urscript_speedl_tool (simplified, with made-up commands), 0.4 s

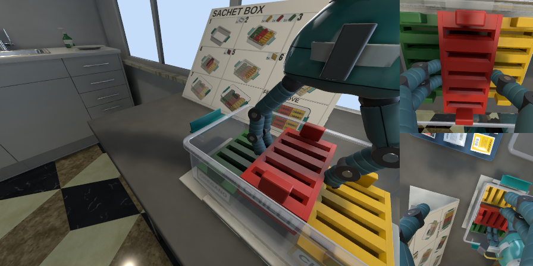R 294 -29 159, 0 100 0, -43 0 -90, 99, tips 0 -59 145, 12 57 147, -12 57 147. L 120 129 131, 0 100 0, 70 0 -72, 62, tips 0 40 146, 12 -39 147, -12 -39 147. Base. Head 15 35. Camera 208, 0 58 81, 100 0 0

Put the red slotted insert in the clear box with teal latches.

right: speedl(in_tool([0.000, 0.000, 0.000, 0.00, 0.00, 0.00]), a=5)
right: rq_move(53)
right: set_thumb([0.000, 0.000, 0.000])
right: set_index([0.000, 0.000, 0.000])
right: set_middle([0.000, 0.000, 0.000])
left: speedl(in_tool([0.001, 0.000, 0.005, 0.00, 0.00, 0.00]), a=5)
left: rq_move(160)
left: set_thumb([0.000, 0.000, 0.000])
left: set_index([0.000, 0.000, 0.000])
left: set_middle([0.000, 0.000, 0.000])
set_base([0.000, 0.000, 0.000])
set_head([0.00, 0.00])
